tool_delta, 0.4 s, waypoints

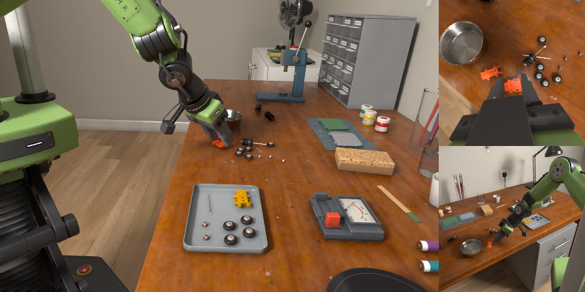R 11 296 721, 42 81 41, 69 0 -72, 39. Camera 319, 1 41 91, 100 -2 0

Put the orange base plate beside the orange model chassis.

R497500504500500500515
